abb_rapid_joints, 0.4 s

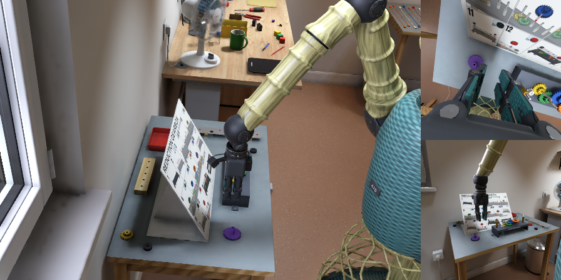R joints 154 -11 10 115 9 -38 19, 641 -77 135, -1 -1 -100, -21 -98 1, 28. Torso joints 454. Camera 1021 1069 1123, -21 -81 -55, -98 21 7
MoveAbsJ [154.3,-10.9,9.7,115.4,8.5,-38.2,19.1], vmax, fine, tool0;
g_MoveTo 28.1;
Set_torso [453.9];

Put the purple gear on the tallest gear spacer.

MoveAbsJ [148.1,-13.1,12.4,112.5,8.1,-34.0,22.4], vmax, fine, tool0;
Set_torso [452.7];
